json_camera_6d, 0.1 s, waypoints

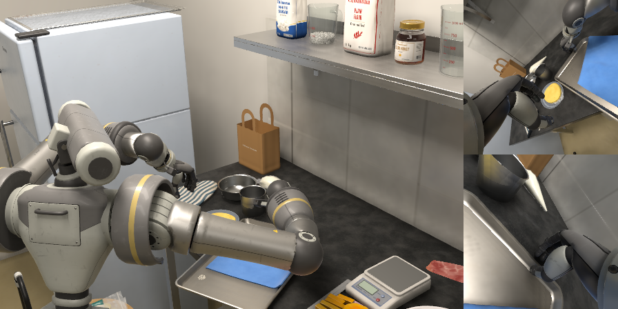R 189 225 1589, 14 91 40, 42 -42 80, 18, tips 13 23 104, 18 54 105, 4 54 105, -10 51 101, -23 50 92. L -135 106 1471, 1 88 48, -70 35 -63, 36, tips 12 -15 104, 17 -64 105, 4 -64 105, -10 -64 102, -23 -66 91. Camera 886, -5 -91 -41
{"right": {"position": [0.189, 0.225, 1.589], "rotation": [-0.895, -0.055, 0.442, 0.422, -0.419, 0.804], "gripper": 0.018, "thumb": [0.013, 0.023, 0.104], "index": [0.018, 0.054, 0.105], "middle": [0.004, 0.054, 0.105], "ring": [-0.010, 0.051, 0.101], "little": [-0.023, 0.050, 0.092]}, "left": {"position": [-0.135, 0.106, 1.471], "rotation": [0.718, 0.322, -0.617, -0.696, 0.350, -0.627], "gripper": 0.036, "thumb": [0.012, -0.015, 0.104], "index": [0.017, -0.064, 0.105], "middle": [0.004, -0.064, 0.105], "ring": [-0.010, -0.064, 0.102], "little": [-0.023, -0.066, 0.091]}}

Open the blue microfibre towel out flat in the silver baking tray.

{"right": {"position": [0.188, 0.224, 1.589], "rotation": [-0.895, -0.055, 0.442, 0.423, -0.419, 0.804], "gripper": 0.017, "thumb": [0.013, 0.025, 0.105], "index": [0.019, 0.055, 0.105], "middle": [0.004, 0.054, 0.105], "ring": [-0.010, 0.054, 0.102], "little": [-0.024, 0.054, 0.092]}, "left": {"position": [-0.134, 0.106, 1.471], "rotation": [0.718, 0.322, -0.617, -0.696, 0.350, -0.627], "gripper": 0.036, "thumb": [0.013, -0.014, 0.104], "index": [0.017, -0.064, 0.105], "middle": [0.004, -0.064, 0.105], "ring": [-0.010, -0.065, 0.102], "little": [-0.023, -0.066, 0.091]}}
